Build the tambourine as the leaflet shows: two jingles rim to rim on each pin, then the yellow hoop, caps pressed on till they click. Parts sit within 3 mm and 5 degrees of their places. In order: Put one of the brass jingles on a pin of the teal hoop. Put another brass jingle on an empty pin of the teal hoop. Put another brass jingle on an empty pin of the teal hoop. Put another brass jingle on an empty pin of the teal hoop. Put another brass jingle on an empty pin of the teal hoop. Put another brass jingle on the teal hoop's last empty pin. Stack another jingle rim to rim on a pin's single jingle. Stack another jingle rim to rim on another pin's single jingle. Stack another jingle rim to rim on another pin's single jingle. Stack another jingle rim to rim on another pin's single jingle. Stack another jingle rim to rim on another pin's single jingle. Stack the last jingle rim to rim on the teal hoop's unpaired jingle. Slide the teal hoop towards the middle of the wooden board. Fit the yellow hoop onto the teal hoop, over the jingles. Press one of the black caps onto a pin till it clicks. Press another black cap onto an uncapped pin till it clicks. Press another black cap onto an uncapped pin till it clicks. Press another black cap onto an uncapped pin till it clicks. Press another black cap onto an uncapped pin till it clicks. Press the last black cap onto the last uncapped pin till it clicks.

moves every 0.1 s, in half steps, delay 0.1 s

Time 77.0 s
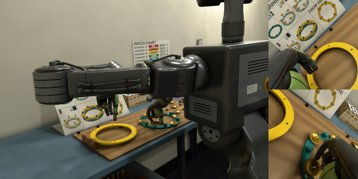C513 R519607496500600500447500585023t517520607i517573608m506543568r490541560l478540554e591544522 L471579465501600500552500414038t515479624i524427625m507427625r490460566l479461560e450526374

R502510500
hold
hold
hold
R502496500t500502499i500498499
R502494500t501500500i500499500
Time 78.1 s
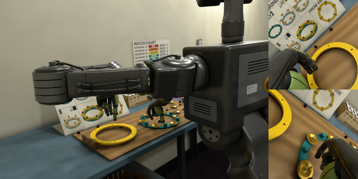C513 R520602498500600500447500585029t515517607i517577608m506543568r490541560l478540554e592542523 L471579464501600500552500414038t515479624i524427625m507427625r490460566l479461560e450526374

R556474572500492500500m500500505r500499504e587468526
R562490583500492500500m500500504r500499504l500500502e603474524
R562496583500494500500m500500503r500500502e604484515
R562498583500494500500r500500502l500500502e603486508
R562498581500492500500
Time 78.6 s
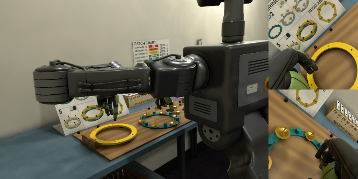C513 R535597518500600500441500581030t516516607i516577608m506543574r490540564l478540557e616535529 L471579465501600500552500414038t515479624i524427625m507427625r490460566l479461560e450526374

R564500583500494500500
R564502583500494500500l501499502
R562508581500492500500l501499501
R557520574500492500500e563496486
R541546552500494500500
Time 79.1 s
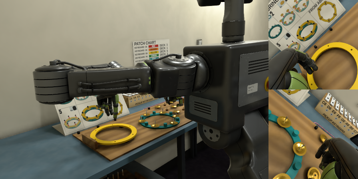C513 R551599540500600500436500577030t516516607i516577608m506543574r490540566l479539560e640533527 L471579465501600500552500414038t515479624i524427625m507427625r490460566l479461560e450526374

R523562529500496500500
R510548511
R505526503
hold
hold
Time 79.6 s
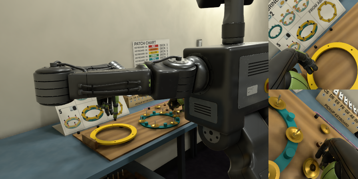C513 R556610546500600500434500575030t516516607i516577608m506543574r490540566l479539559e645537526 L471579465500600500552500414038t515479624i524427625m507427625r490460566l479461560e450527374

hold
R499498496t501505500i501495500
R499498494
Ri501495500
Rt500503500i500495500
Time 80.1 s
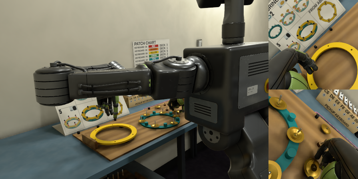C513 R555610546500600500434500575024t517520607i517573608m506543574r490540566l479539559e645537526 L471579465500600500552500414038t515479624i524427625m507427625r490460566l479461560e450527374

Rt500500499i500498499
Rt500502499i501496499m500500499r500500499l500500499
Ri501496498m500500497r500500497l500500498
Rt500504499l501500497
Rm500500497r500500497
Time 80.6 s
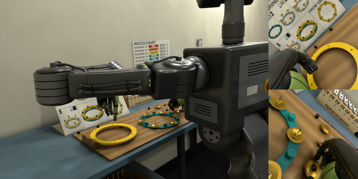C513 R555610546500600500434500575024t517519607i517573608m506543572r490540564l479539558e645537526 L471579465500600500552500414038t515479624i524427625m507427625r490460566l479461560e450527374

Rm500500497r500500497l500501498
R502494500
R502490500
R500486498m500501498r499501499l500501499
R499478496
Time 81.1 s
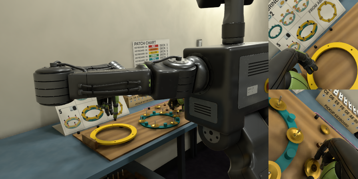C513 R555609546500600500434500575023t517520607i517573608m507543569r490540561l479540555e645537526 L471579465500600500552500414038t515479624i524427625m507427625r490460566l479461560e450527374

R497454482500506500500
R492434461500512500500
R482448430500514500500
R477472407500514500500e451494512
R473490395500516500500e434504515
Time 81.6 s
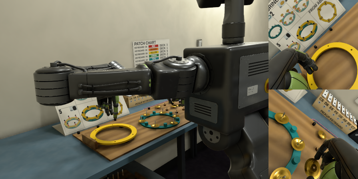C513 R552598535500600500440500580024t517520607i517573608m506544567r490541560l478541555e643534527 L471579465500600500552500414038t515479624i524427625m507427625r490460566l479461560e450527374

R472496393500516500500e417510514
R472498391500516500500e402516510
R473502395500516500500e395522505
R477512410500514500500e402526498
R485522432500512498500
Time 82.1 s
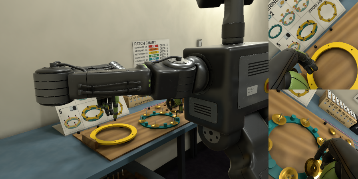C513 R545598507499600500453499588024t517520607i517573608m506544567r490541560l478541555e621537530 L471579465501600500552500414038t515479624i524427625m507427625r490460566l479461560e450527374

R492516463
R500506488
hold
hold
hold
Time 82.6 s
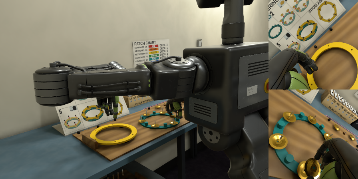C513 R543601500500600500456500590024t517520607i517573608m506544567r490541560l478541555e610541528 L471579465500600500552500414038t515479624i524427625m507427625r490460566l479461560e450527374

hold
R498504500
R498512502
R500514502
R502512500
R502512498
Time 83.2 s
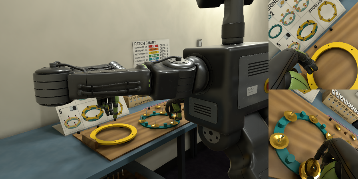C513 R543603500500600500456500590024t517520607i517573608m506544567r490541560l478541555e610542528 L471579464501600500552500414038t515479624i524427625m507427625r490460566l479461560e450527374

R502516498500500502500
R502516500
R504514499
R502512500
R502508500
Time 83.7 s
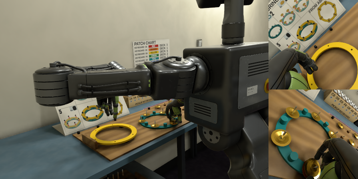C513 R542607500500600500456500590024t517520607i517573608m506544567r490541560l478541555e610545528 L471579465501600500552500414038t515479624i524427625m507427625r490460566l479461560e450527374

R502504500
hold
hold
hold
R504496499t500502499i500497499
R504494499t501500500i500499500
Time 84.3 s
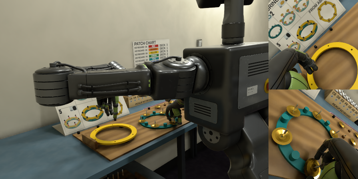C513 R542609500500600500456500590024t517520607i517573608m506544567r490541560l478541555e610546528 L471579465501600500552500414038t515479624i524427625m507427625r490460566l479461560e450527374

R502486500t499498500i500502500
R504476501t498496501i500505500e501478504
R517454516500496500500
R534440535500492500500t500498500m500500502r500500502l500500501
R554454558500488500500m500499504l500500502
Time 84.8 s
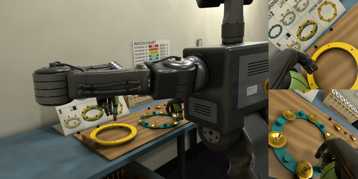C513 R545602503500600500455500589030t515516608i517577608m506544567r490541560l478541555e612541529 L470579464501600500552500414038t515479624i524427625m507427625r490460566l479461560e450527374

R569480574500486500500m500499505r500501503
R576494581500486500500i499500500m500500505r500500503l500500502
R576498581500488500500m500500503e637478472
R576498583500488500500r500500502e623478460
R576500581500488500500r500500502l501499501
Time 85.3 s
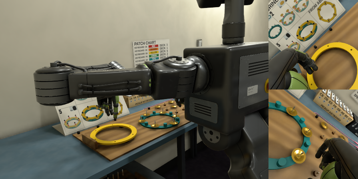C513 R563598523500600500444500583030t516516607i516578608m506544574r490541564l478541558e645534526 L471579465501600500552500414038t515479624i524427625m507427625r490460566l479461560e450527374

R574506579500486500500
R569518576500486500500
R551544554500488500500l500499501
R531566531500490500500
R514554512
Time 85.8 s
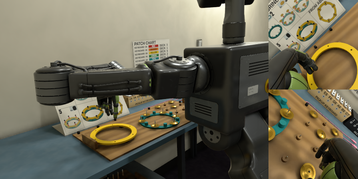C513 R579605541500600500435500576030t516516607i516578608m506543574r490541566l478539559e668533515 L471579465500600500552500414038t515479624i524427625m507427625r490460566l479461560e450527374

R504526501
R500508498
Rl501500500
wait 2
R499496496t501505500i501495500
R499496494
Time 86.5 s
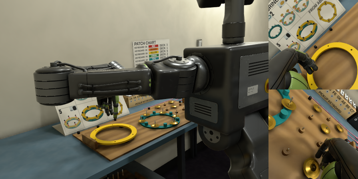C513 R580610543500600500434500575030t516516607i516578608m506543574r490541566l479539559e668535514 L471579465500600500552500414038t515479624i524427625m507427625r490460566l479461560e450527374

Ri501495500
Rt500503500i500495500
Rt499500499i500498499
Rt499502498i500496498m500500499r500500498l500500499
Rm500500497r500500497l500500497
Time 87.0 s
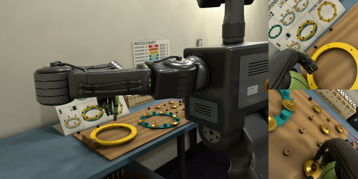C513 R580610542500600500434500575024t517520607i516573608m506543574r490541566l479539559e668535514 L471579465500600500552500414038t515479624i524427625m507427625r490460566l479461560e450527374

Rt501504499i501496499
Rm500500497r500500497
Rm500500497r500500497l501501498
R502494500m500500497
R502490500
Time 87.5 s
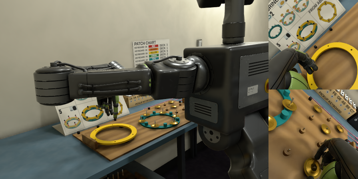C513 R580610542500600500434500575024t517520607i517573608m507544570r490540562l479539556e668535514 L471579465500600500552500414038t515479624i524427625m507427625r490460566l479461560e450527374

R500486498r500501499l500500499
R497478496500498500500
R486454488500496500500e495480505
R468436479500492500500
R443448461500490500500
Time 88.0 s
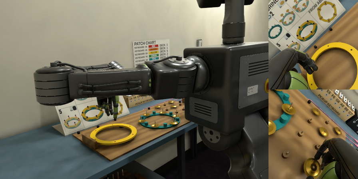C513 R579605541500600500433500574024t517520607i517573608m507544568r490541560l479540554e668533514 L471579465500600500552500414038t515479624i524427625m507427625r490460566l479461560e450527374

R421472448500490500500
R409490442500490500500
R412500443500490500500e408500543
R425512449500490500500
R445520462502492500500
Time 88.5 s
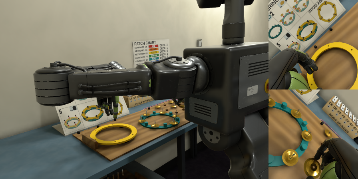C513 R559598528500600500426500567024t517520607i517573608m507544568r490541560l479540554e651531524 L471579465500600500552500414038t515479624i524427625m507427625r490460566l479461560e450527374

R472516476
R492506491
hold
R502498502498500502500
hold
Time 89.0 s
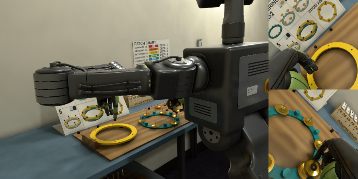C513 R551601523500600500424500565024t517520607i517573608m507544568r490541560l479540554e641534527 L471579465500600500552500414038t515479624i524427625m507427625r490460566l479461560e450527374

R502498500
hold
R502504500
R500510502
R500512502
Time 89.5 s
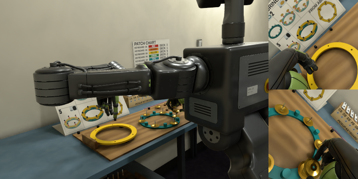C513 R551602523500600500424500565024t517520607i517573608m507544568r490541560l479540554e642534527 L471579465500600500552500414038t515479624i524427625m507427625r490460566l479461560e450527374

R500510500
R502512498
R502516498
R502516498
R502514500
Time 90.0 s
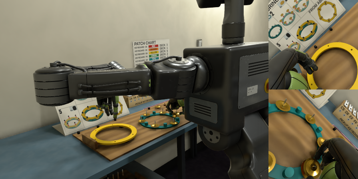C513 R551606524500600500424500565024t517520607i517573608m507544568r490541560l479540554e641536527 L471579465500600500552500414038t515479624i524427625m507427625r490460566l479461560e450527374

R502510500
R502508498
R502504498
hold
hold
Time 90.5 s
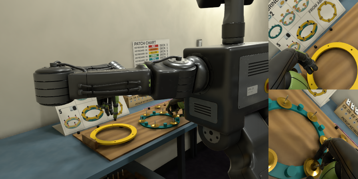C513 R551609524500600500424500565024t517520607i517573608m507544568r490541560l479540554e641538527 L471579465500600500552500414038t515479624i524427625m507427625r490460566l479461560e450527374

R502498500
Rt499502500i500497499
Rt500501500i500499500
R502492500t500498500i500502500
R502484500t499496500i500504500
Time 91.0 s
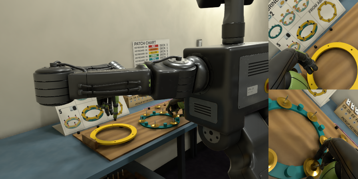C513 R551609524500600500424500565024t517520607i517573608m507544568r490541560l479540554e641538527 L471579465500600500552500414038t515479624i524427625m507427625r490460566l479461560e450527374

R501470506i500504500e502476502
R504452522500502500500t500498500m500500502r500500502l500500502
R507444543500506500500i499501500m500500504l500500503
R509460569500506500500t500501500m500500505
R510482587500506498500t499500500m500500504r500500502
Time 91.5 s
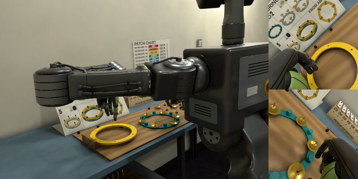C513 R551599531499600500426500567029t517516607i516577608m507543571r490541562l478540556e643532527 L471579464501600500552500414038t515479624i524427625m507427625r490460566l479461560e450527374

R512494595500506500500r500500502l500500502
R513498595500506500500r500500502e502494500
R513498595502508500500m500500501r500500502e494492501
R511502593502508500500e487498504
R513514591500506500500r500499501l501499501e485508507
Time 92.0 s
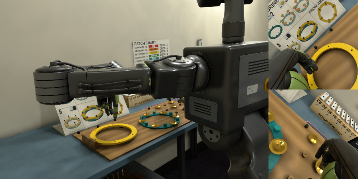C513 R554598556500600500430500571029t516516607i516577608m507543574r490541565l478540559e645530526 L471579465500600500552500414038t515479624i524427625m507427625r490460566l479461560e450526374

R511528577500506502500r500499501e483516505
R508552547502506502500e479524506
R504558524502506500500
R501540508
R502518500
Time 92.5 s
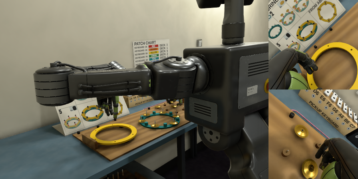C513 R556609571500600499434501575029t516516607i516577608m506543574r490540566l479539560e640534528 L471579465500600500552500414038t515479624i524427625m507427625r490460566l479461560e450527374

R502504498
hold
hold
Rt501505500i501495500
hold
R500496498i501495500
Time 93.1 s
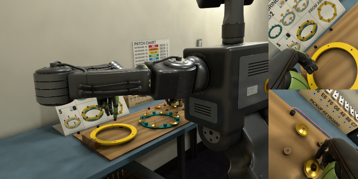C513 R556610571500600500434500575026t516518607i516575608m506543574r490540566l479539560e639535528 L471579465500600500552500414038t515479624i524427625m507427625r490460566l479461560e450527374

Rt500500499i500499500
Rt500501499i500498499m500500499r500500499l500500499
R502498498t500503499i500496498m500500497r500500497l500500498
Rl500500497
Rm500500497r500500497
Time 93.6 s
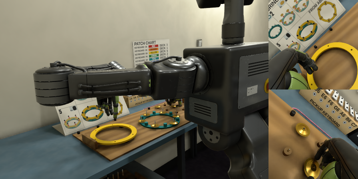C513 R555610571500600500434500575024t516520607i517573608m507543572r490540564l479539558e639535528 L471579465500600500552500414038t515479624i524427625m507427625r490460566l479461560e450527374

Ri501496499m500500497r500500497l501501498
R502494498m500500497l501501498
R502488498m500500497r500501498
R500484498t501504499i501495499l500501498
R497472492
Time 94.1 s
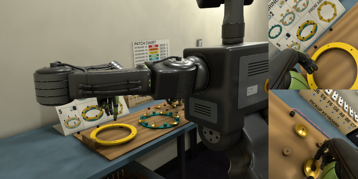C513 R556609571500600500434500575023t516520607i517573608m507543568r490541561l479540555e639535528 L471579465500600500552500414038t515479624i524427625m507427625r490460566l479461560e450527374

R486446478500506500500
R473436460500510500500
R455454434500512500500e475480506
R442480416500514500500e457490509
R437492409502514500500e441496510
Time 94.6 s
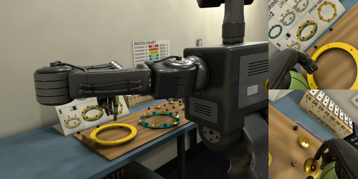C513 R548598560500600500439500579023t517520607i517572608m507543567r490541560l479541554e638531528 L471579465500600500552500414038t515479624i524427625m507427625r490460566l479461560e450527374

R441502414500512500500e437504508
R452514429500510500500e440514504
R465520447500508500500e450516502
R483512472
hold
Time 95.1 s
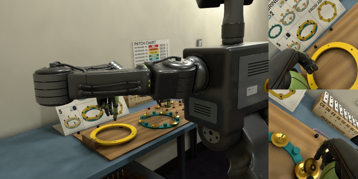C513 R535601542500600500447500585023t517520607i517572608m507543567r490541560l479541554e623532530 L471579464501600500552500414038t515479624i524427625m507427625r490460566l479461560e450527374

hold
hold
hold
R502504502
R501512504
R500514502
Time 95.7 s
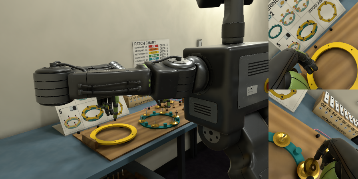C513 R535601542500600500447500585023t517520607i517572608m507543567r490541560l479541554e622533530 L471579465500600500552500414038t515479624i524427625m507427625r490460566l479461560e450527374

R502512500
R502514500
R502516500
R502514498
R502514498
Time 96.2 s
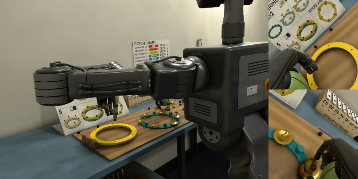C513 R535606542500600500447500585023t517520607i517572608m507543567r490541560l479541554e621535530 L471579465500600500552500414038t515479624i524427625m507427625r490460566l479461560e450527374

R502512500
R502508500
R502504500
hold
hold
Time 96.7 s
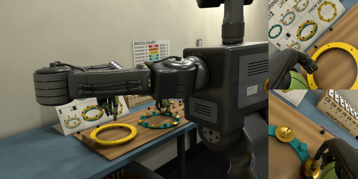C513 R534609542500600500447500585023t517520607i517572608m507543567r490541560l479541554e621537530 L471579465500600500552500414038t515479624i524427625m507427625r490460566l479461560e450527374

hold
R502496500t499502499i500497499
R502494500t499500500i500499500
R504486499t500498500i500502500
R502476502t499496501i500505500
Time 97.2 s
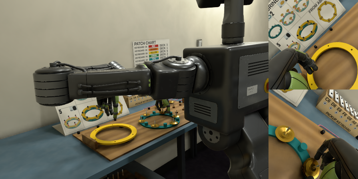C513 R534609542500600500447500585023t517520607i517572608m507543567r490541560l479541554e621537530 L471579465500600500552500414038t515479624i524427625m507427625r490460566l479461560e450527374

R500458514500496500500t499495501e504474501
R499446529500494500500t500497500m500500501r500500501l500500501e509462503
R497454555500492500500t500499499m500500504r500500502l500499502
R494474576500490500500t500501499i499501499m500500505r500499504l500499504
R492488586500490500500m500500505r500499504l500499504
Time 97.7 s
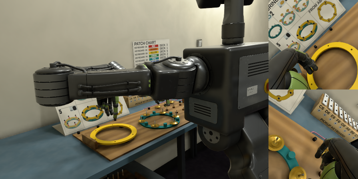C513 R534599549500600500444500583030t516515607i517577608m507543569r490541561l479540555e622531530 L471579464501600500552500414038t515479624i524427625m507427625r490460566l479461560e450527374

R492498586500490500500
R493512582500490502500r500500502
R494528572500490502500m500500501e473518498
R496548549500490500500l501500501
R498556525502492500500
